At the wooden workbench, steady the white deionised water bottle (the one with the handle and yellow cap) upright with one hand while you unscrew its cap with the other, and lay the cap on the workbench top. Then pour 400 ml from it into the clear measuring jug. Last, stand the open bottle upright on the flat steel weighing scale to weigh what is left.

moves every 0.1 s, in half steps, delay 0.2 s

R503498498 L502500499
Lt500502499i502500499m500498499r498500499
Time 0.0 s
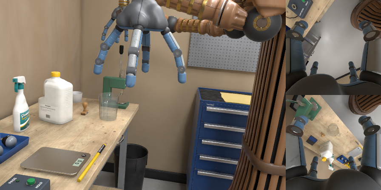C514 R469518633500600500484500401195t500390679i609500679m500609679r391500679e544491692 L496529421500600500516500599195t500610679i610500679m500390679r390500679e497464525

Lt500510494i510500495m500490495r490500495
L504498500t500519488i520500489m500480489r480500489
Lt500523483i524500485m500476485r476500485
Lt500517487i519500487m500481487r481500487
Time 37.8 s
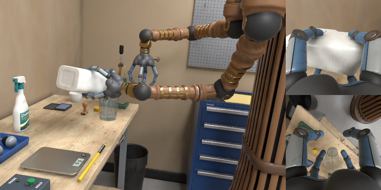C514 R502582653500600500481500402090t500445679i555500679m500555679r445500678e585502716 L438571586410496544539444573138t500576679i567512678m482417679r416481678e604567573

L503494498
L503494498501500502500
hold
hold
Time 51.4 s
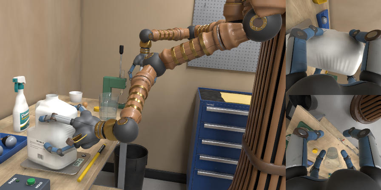C514 R503582653500600500481500402090t500445679i555500679m500555679r445500678e585502717 L426596479411521541456434439148t500581679i571515678m484413679r413480678e514539542

Lt500515500i521492499m509483498r483510498
Lt500513500i514496500m505485496r485506496
Lt500508500i508498500m503492497r492504497
Lt500504500m502497499r498502499
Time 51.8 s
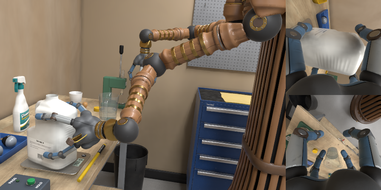C514 R502582653500600500481500402090t500445679i555500679m500555679r445500678e585502717 L426596479411521541456434439191t500603679i603501678m498392678r391497678e514539542

Lm501502501r502501501
Lm500503502r504500502
Lm500504502r504500502
L514498492500500496500m500503502r503500502
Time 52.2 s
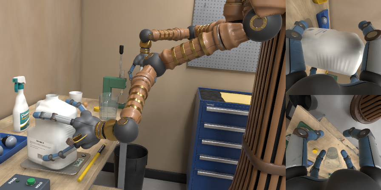C514 R503582653500600500481500402090t500445679i555500679m500555679r445500678e585502717 L427596479411521541456434439195t500609679i609500678m500387677r387500677e514539542

L531496486
L551488476
L566480469500502500500
L572470465
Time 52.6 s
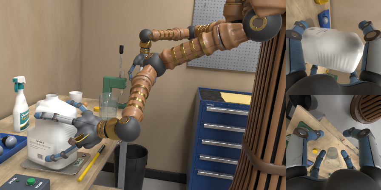C514 R502582653500600500481500402090t500445679i555500679m500555679r445500678e585502717 L431596477412523541455435439195t500609679i609500678m500391679r391500679e514539542

L572466465
L566466466
L558468469e509526488
L550472474e541566498
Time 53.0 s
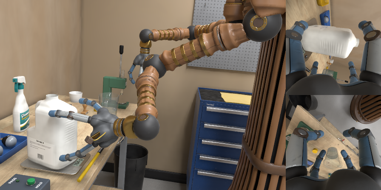C514 R503582653500600500481500402090t500445679i555500679m500555679r445500678e585502717 L446589470412524541455435439195t500609679i609500678m500391679r391500679e514541539

L541478479e562588502
L533482485e556574499
L523486488e540550497
L514494492e521526496
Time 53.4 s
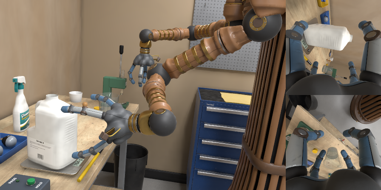C514 R503582653500600500481500402090t500445679i555500679m500555679r445500678e585502717 L456584465412524541454435440195t500609679i609500678m500391679r391500679e524556539

Le509510499
L501500497
hold
hold
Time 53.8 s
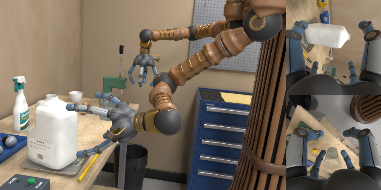C514 R502582653500600500481500402090t500445679i555500679m500555679r445500678e585502717 L458583464412523541454435439195t500609679i609500678m500391679r391500679e527559538

hold
hold
L502502499
hold
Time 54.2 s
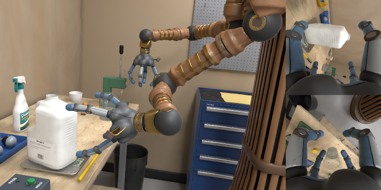C514 R503582653500600500481500402090t500445679i555500679m500555679r445500678e585502717 L458583464412523541454435439195t500609679i609500678m500391679r391500679e527559538

hold
hold
hold
hold
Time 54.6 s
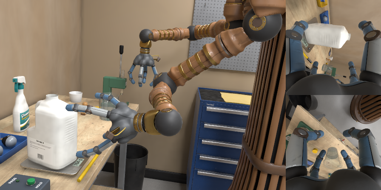C514 R502582653500600500481500402090t500445679i555500679m500555679r445500678e585502717 L458583464412523541454435439195t500609679i609500678m500391679r391500679e527559538

hold
hold
hold
hold
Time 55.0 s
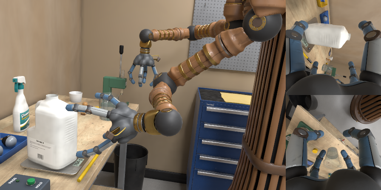C514 R503582653500600500481500402090t500445679i555500679m500555679r445500678e585502717 L458583464412523541454435439195t500609679i609500678m500391679r391500679e527559538

hold
hold
hold
hold
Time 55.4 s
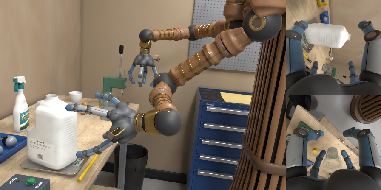C514 R503582653500600500481500402090t500445679i555500679m500555679r445500678e585502717 L458583464412523541454435439195t500609679i609500678m500391679r391500679e527559538

hold
hold
hold
hold
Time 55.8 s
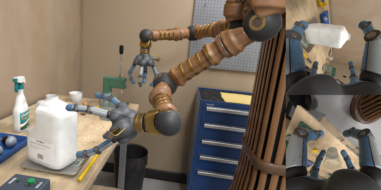C514 R503582653500600500481500402090t500445679i555500679m500555679r445500678e585502717 L458583464412523541454435439195t500609679i609500678m500391679r391500679e527559538

done
